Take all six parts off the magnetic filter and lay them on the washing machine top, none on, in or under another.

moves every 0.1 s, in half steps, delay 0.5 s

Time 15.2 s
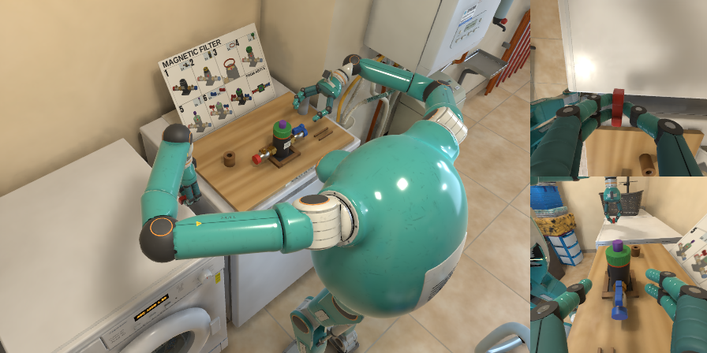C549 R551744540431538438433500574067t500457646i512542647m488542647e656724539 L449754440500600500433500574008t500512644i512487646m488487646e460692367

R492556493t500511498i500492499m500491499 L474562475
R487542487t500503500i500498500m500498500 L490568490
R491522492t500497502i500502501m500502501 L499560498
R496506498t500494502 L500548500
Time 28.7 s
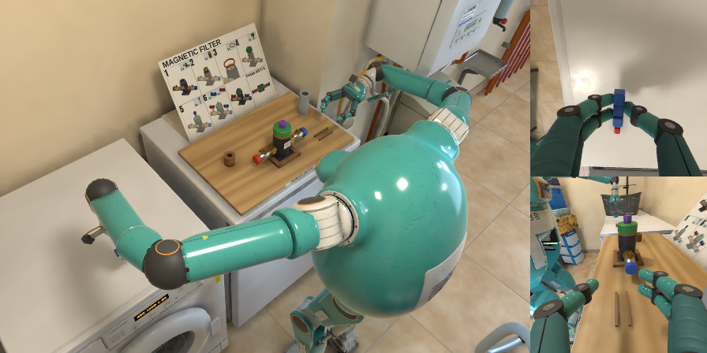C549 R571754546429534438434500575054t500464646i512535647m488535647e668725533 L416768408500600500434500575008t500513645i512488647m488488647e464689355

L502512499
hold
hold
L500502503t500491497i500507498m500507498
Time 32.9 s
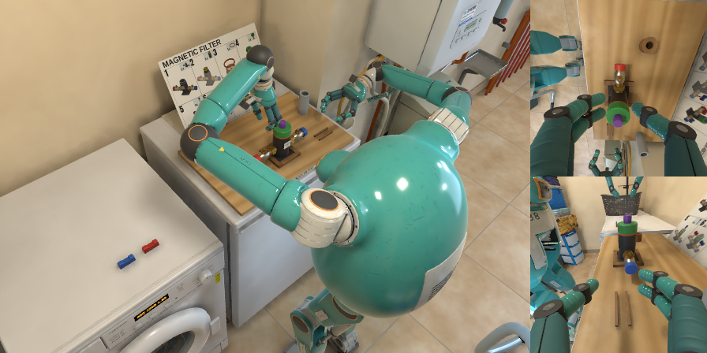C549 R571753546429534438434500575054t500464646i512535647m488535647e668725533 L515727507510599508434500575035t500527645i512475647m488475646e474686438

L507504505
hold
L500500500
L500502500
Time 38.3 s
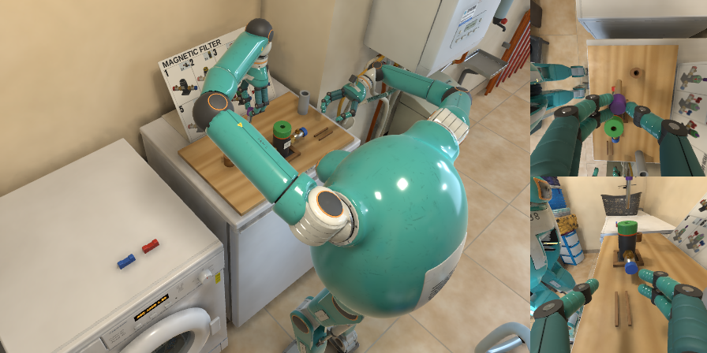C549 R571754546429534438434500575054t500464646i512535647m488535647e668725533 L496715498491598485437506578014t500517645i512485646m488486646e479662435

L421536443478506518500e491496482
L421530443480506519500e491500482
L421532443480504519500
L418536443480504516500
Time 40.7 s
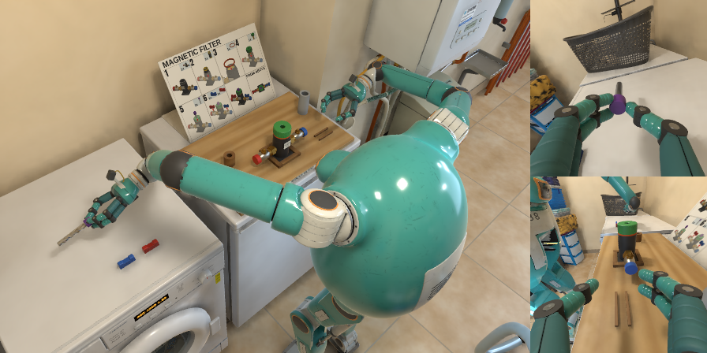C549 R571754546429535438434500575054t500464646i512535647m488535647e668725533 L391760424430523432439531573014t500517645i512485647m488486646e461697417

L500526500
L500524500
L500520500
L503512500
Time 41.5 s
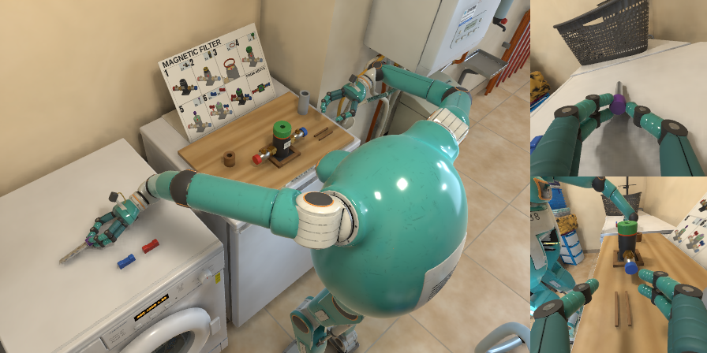C549 R571753546429534438434500575054t500464646i512535647m488535647e668725533 L390777424430523432439531573014t500517645i512485646m488486646e465713421

Lt500497499i500503499m500502499
L500502500t500501500i500499500m500499500
Lt500502500i500498500m500498500
Lt500503500i500496500m500497500
Lt500504500i500496500m500496500
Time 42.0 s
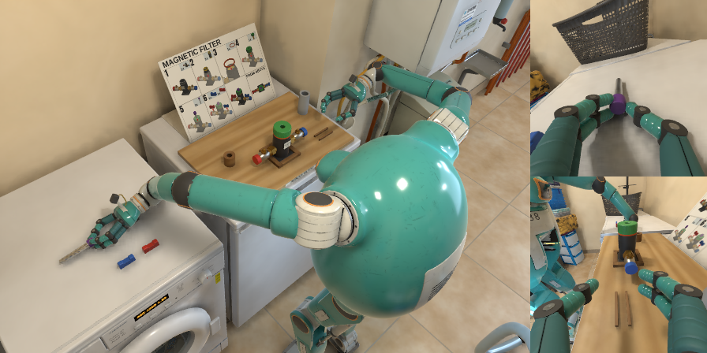C549 R571753546429534438434500575054t500464646i512535647m488535647e668725533 L390778424430523433439531573014t500517645i512485646m488486646e465713421

Lt500508500i500492500m500490500
Lt500510500m500490500
Lt500510500m500494500
L501498502t500508501
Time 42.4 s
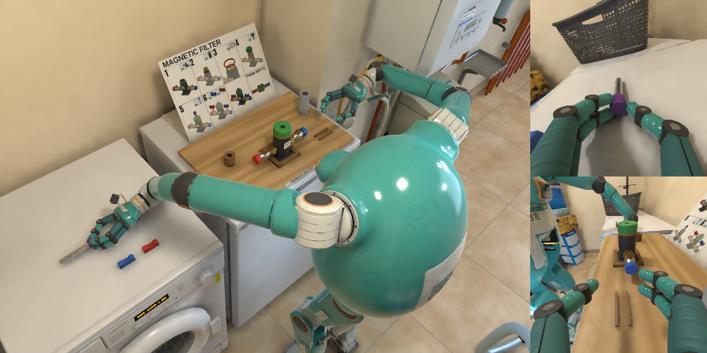C549 R571753546429534438434500575054t500464646i512535647m488535647e668725533 L390778424430523433439531573018t500519645i512483646m488484646e465714421

L510480510t500507501
L519456520499502498500
L526426525498508491500t500499500
L530410524499514483500t500495500
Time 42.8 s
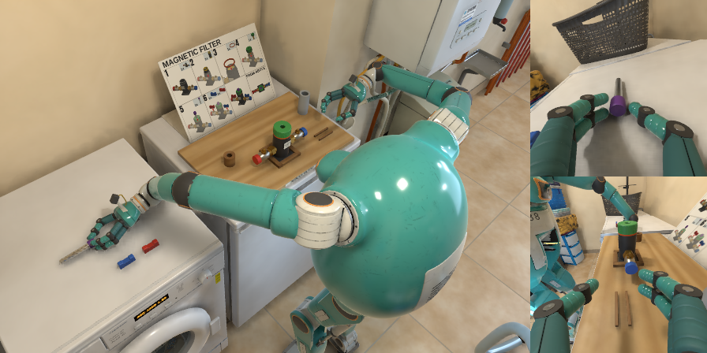C549 R571753546429534438434500575054t500464646i512535647m488535647e668725533 L390778424430523433439530573033t500526644i512476647m488475647e465713421

L532402523500520477500
L534408526497524474500t500503500i500493500m500494500
L548424533497524474500t500513500i500485500m500485500
L562444542497524474500t500515500i500483500m500484500
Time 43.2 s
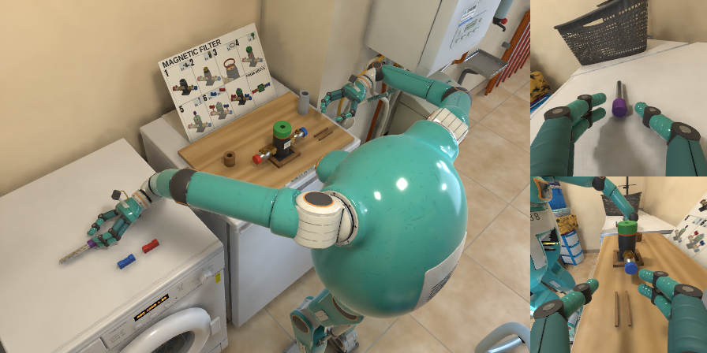C549 R571753546429534438434500575054t500464646i512535647m488535647e668725533 L393771427429523434441532574040t500532645i512475647m488475647e463703419

L575464548497524474500i500488500
L583476551497522474500
L585484554497522474500
L585488554497522474500t500501500e513468513
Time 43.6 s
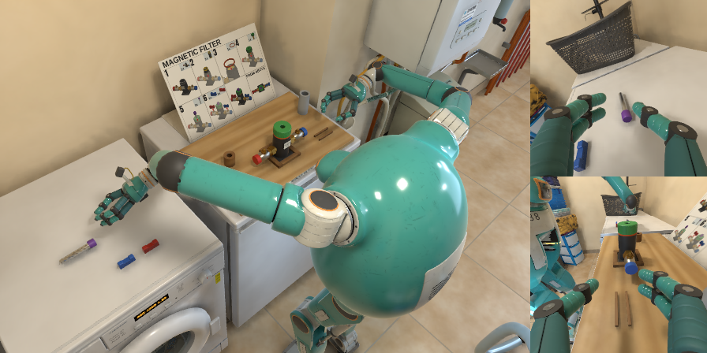C549 R571753546429534438434500575054t500464646i512535647m488535647e668725533 L400752433424535445460541582040t500530645i512472647m488472647e461680410

L588486555497522474500
L589482556499524473500
L589484556499524473500
L587486556498522476500
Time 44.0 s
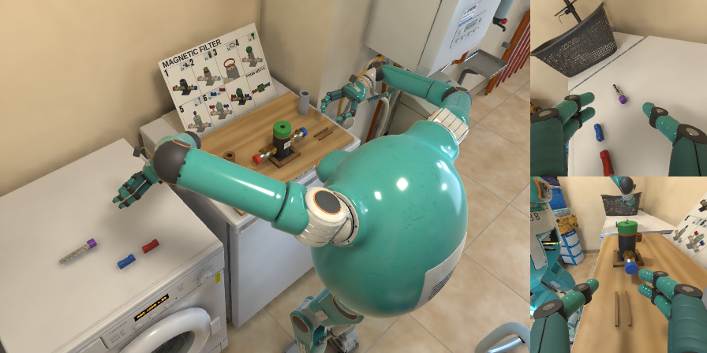C549 R571753546429534438434500575054t500464646i512535647m488535647e668725533 L419744445424551460487549586067t500543645i512458647m488458647e462671408

L588484557498522476500
L587484556497524474500e519480526
L585486557499524473500e520480528
L586486559499524473500
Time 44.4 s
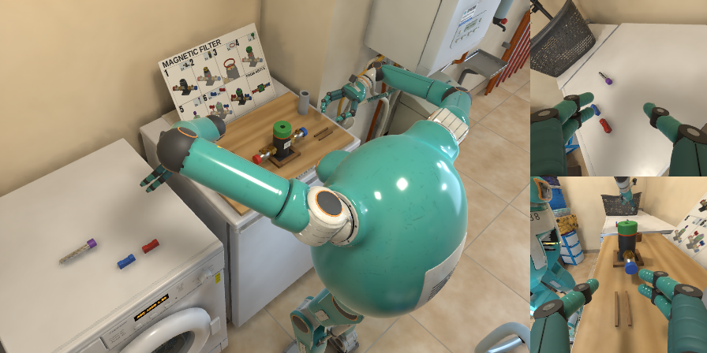C549 R571753546429534438434500575054t500464646i512535647m488535647e668725533 L439741457429564472512550586068t500543645i512458647m488458647e465666411

L585488557497522474500
L584482556498524476500
L584482556500524474500
L587484556499524473500
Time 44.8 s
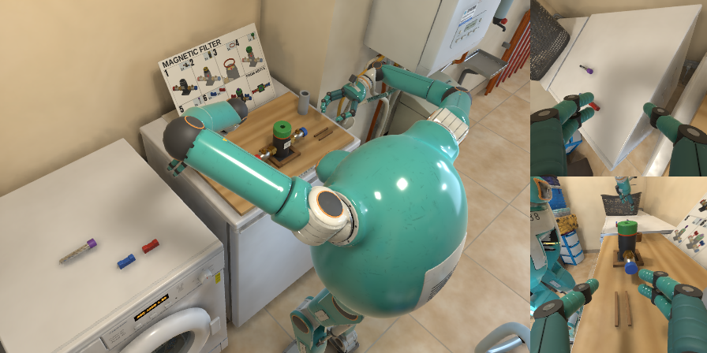C549 R571753546429534438434500575054t500464646i512535647m488535647e668725533 L455739468436575482533548581068t500543645i512458647m488458647e469661417

L584486556497522474500
L585486557498524476500e524500539
L585486557500524474500e526500541
L585486557499524473500e526506541
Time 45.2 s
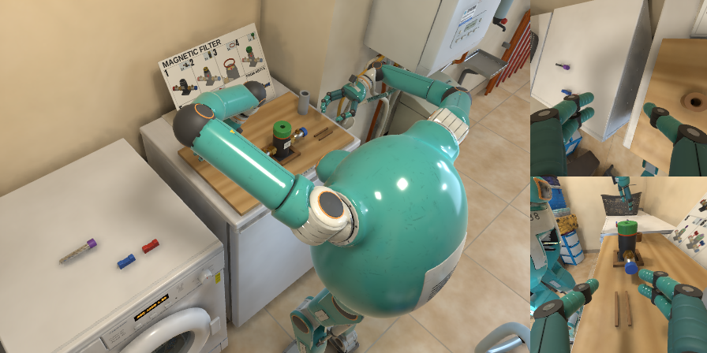C549 R571753546429534438434500575054t500464646i512535647m488535647e668725533 L474736481449586491555541573068t500543645i512458647m488458647e473660424

L584492556497524474500
L579498557498522476500
L570508551500520477500
L558510546499518480500
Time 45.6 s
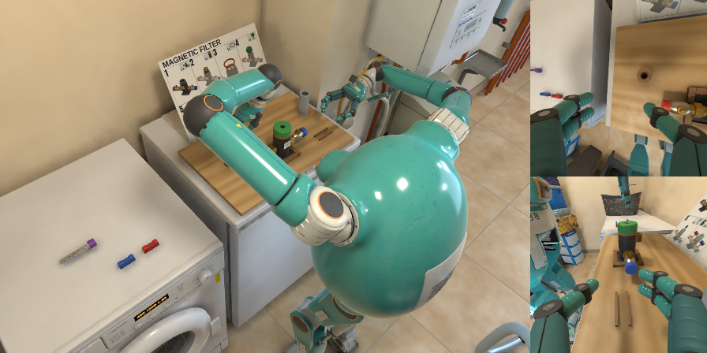C549 R571753546429534438434500575054t500464646i512535647m488535647e668725533 L495732495467594498576528559068t500543645i512458647m488458647e478660433

L552516542500518482500
L548522541500516484500
L543524537500514484500
L535520531500510487500
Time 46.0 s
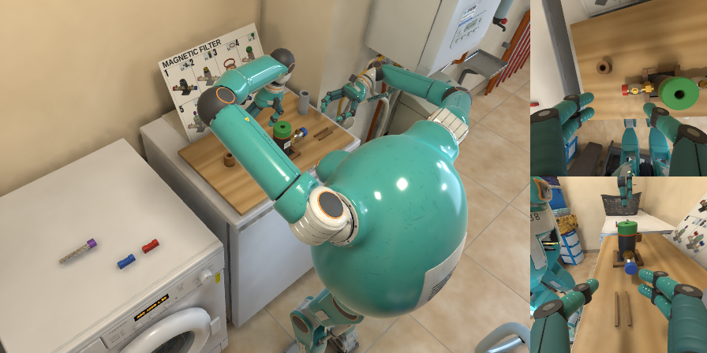C549 R571754546429534438434500575054t500464646i512535647m488535647e668725533 L513732507485599500588514545068t500543645i512458647m488458647e484665443

L519514518499506493500
hold
L498500501
hold
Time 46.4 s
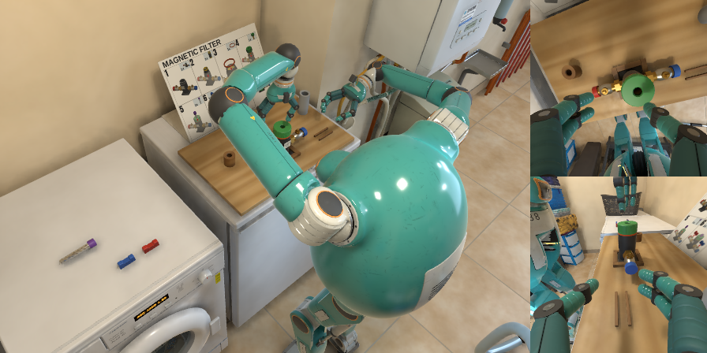C549 R571753546429534438434500575054t500464646i512535647m488535647e668725533 L524736515497600500594503534068t500543645i512458647m488458647e489671450

L500502500500502500500
L500508500500510500500
L500516500500520500500
L501522502500528500500
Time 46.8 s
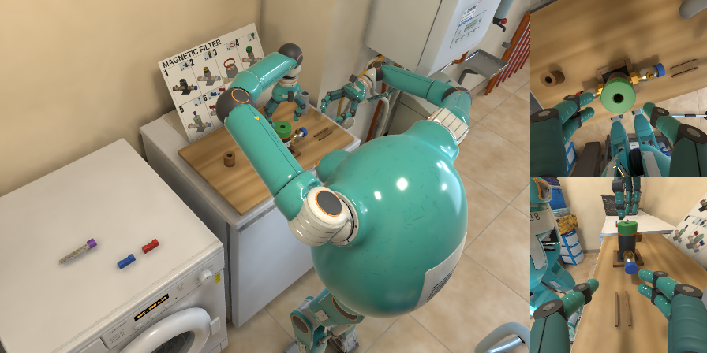C549 R571753546429534438434500575054t500464646i512535647m488535647e668725533 L526738518500600499595500531068t500543645i512458647m488458647e491673452

L501528502500534500500
L501528502503538500500
L500528500501538502500
L498522501500530500500
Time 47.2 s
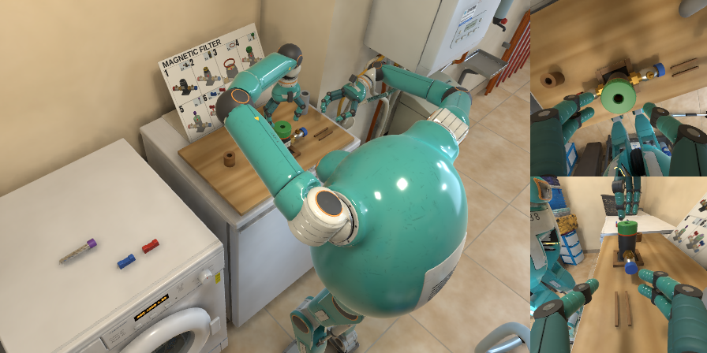C549 R571753546429534438434500575054t500464646i512535647m488535647e668725533 L526739518500600499596500527068t500543645i512458647m488458647e491675452

L498518501500520500500
L498510501500510500500
L500502500
hold
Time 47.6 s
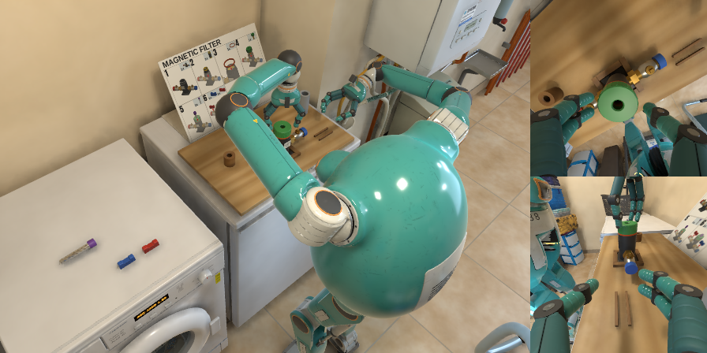C549 R571753546429534438434500575054t500464646i512535647m488535647e668725533 L527745518500600500600500498068t500543645i512458647m488458647e490679453

Lt500496500i500504500m500504500
Lt500495500i500505500m500505500
Lt500495500i500505500m500505500
Lt500495500i500505500m500505500
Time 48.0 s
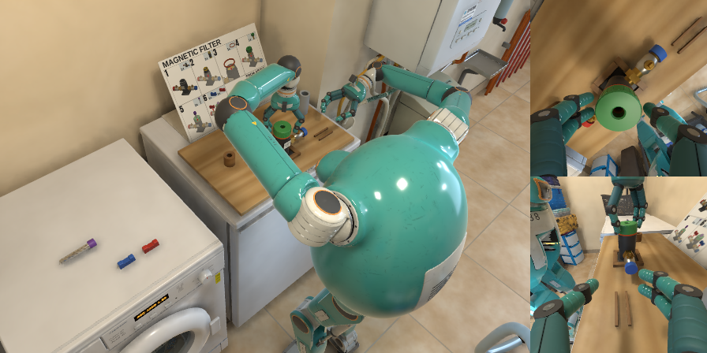C549 R571753546429534438434500575054t500464646i512535647m488535647e668725533 L526748518500600500599500488068t500543645i512458647m488458647e490680453

Lt500495500i500505500m500505500
Lt500495500i500505500m500505500
Lt500499500i500505500m500501500
Lt500501500i500505500
Lt500494499i500504499m500505499
Lt500486497i500508498m500510498
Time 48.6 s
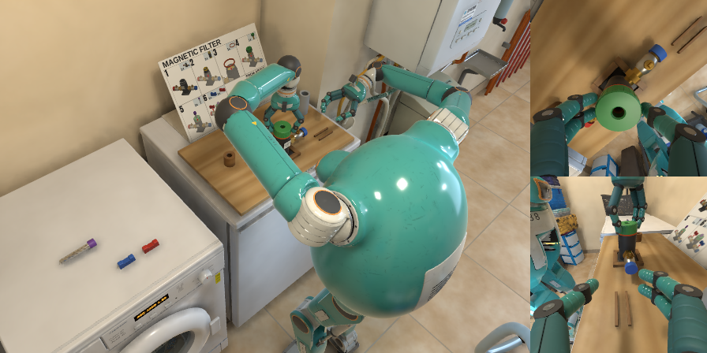C549 R571753546429534438434500575054t500464646i512535647m488535647e668725533 L526747518500600500599500488054t500536646i512466647m488465647e490680453

Lt500481496i500512498m500513498
Li500512498m500513498
Lt500482496i500513498m500514498
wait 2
L500500500500476500500
L500500500500452500500
L500500500500432500500e503486497
L500500500500420500500
L500500500500404500500
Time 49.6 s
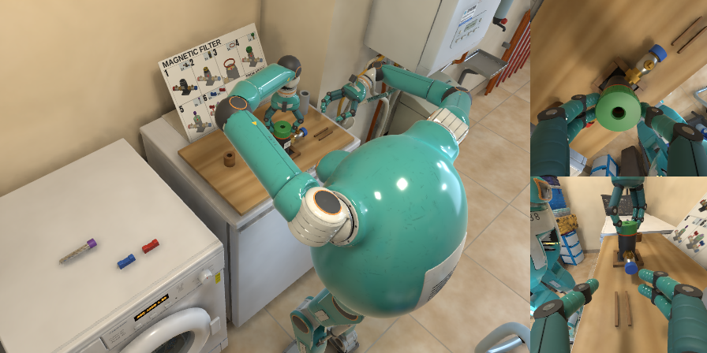C549 R571753546429534438434500575054t500464646i512535647m488535647e668725533 L526748518500600500599500488050t500535645i512468647m488466647e490680453

L502500499502394499500
L502500499502388499500
L502500499499386498500
L503500500499386498500
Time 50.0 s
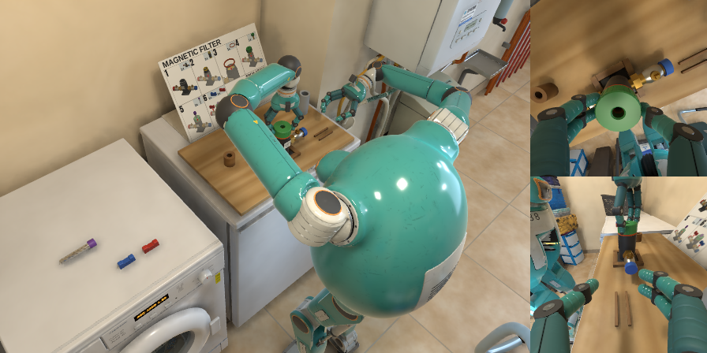C549 R571753546429534438434500575054t500464646i512535647m488535647e668725533 L526747518500600500591500542050t500534645i512468647m488466647e491678453

L503500500500386500500e510478500
L503500500500388500500
L503500500500388500500
L503500500500388500500
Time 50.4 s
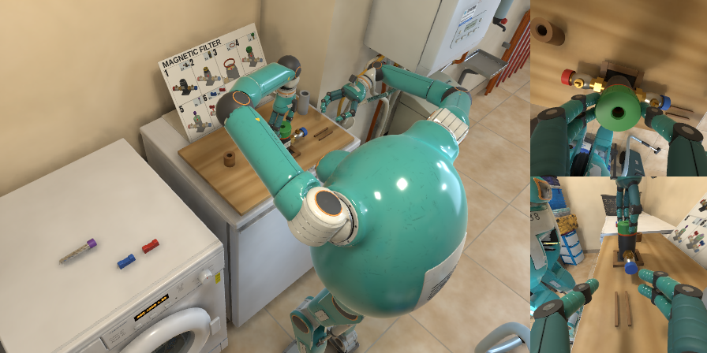C549 R571753546429534438434500575054t500464646i512535647m488535647e668725533 L526747518500600500530500595050t500534645i512467647m488466647e491675453

L503500500500386500500
L501500502500386500500
L503500503500386500500
L503500503501386502500
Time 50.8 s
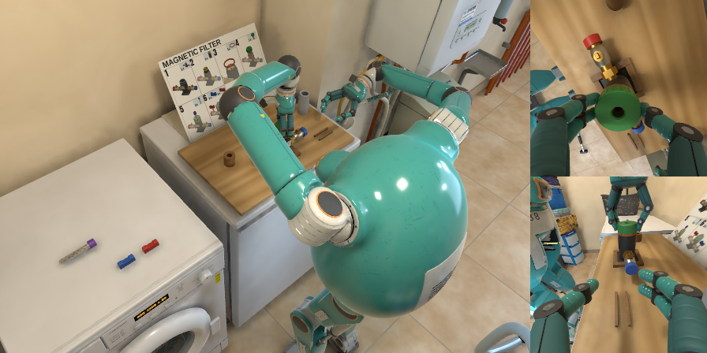C549 R571753546429534438434500575054t500464646i512535647m488535647e668725533 L526747518500600500459500591050t500534645i512467647m488466647e493671453

L500500503501386502500
L500500503500388500500e520472502
L500500503500396500500t500487497i500510498m500511498
L501500504500434500500t500496499i500503499m500504499
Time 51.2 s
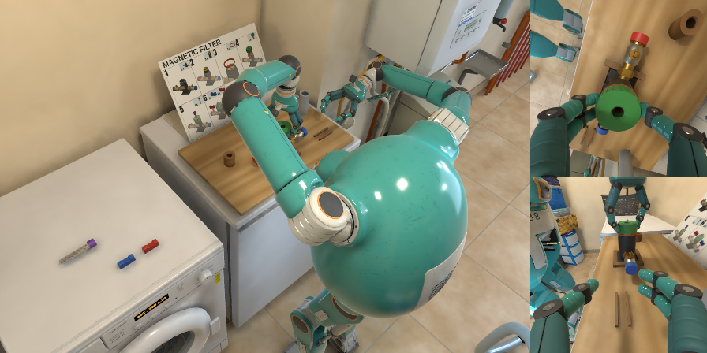C549 R571753546429534438434500575054t500464646i512535647m488535647e668725533 L526747518500600500402500521050t500534645i512467647m488466647e496667453

L500498503501474502500t500501500i500499500m500499500
Lt500502500i500497500m500497500
L500500503500508500500t500502500i500496500m500496500
L498500501500548500500t500503500i500495500m500495500
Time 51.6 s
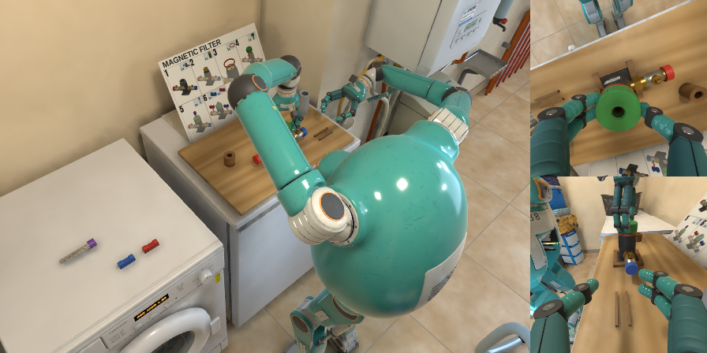C549 R571754546429534438434500575054t500464646i512535647m488535647e668725533 L526747518500600500412500452051t500535645i512467647m488466647e499662454

L498500501500590500500t500506500i500493500m500495500
L498500501500608500500t500506500
L500502500500612500500t500503500
L502500499500612500500
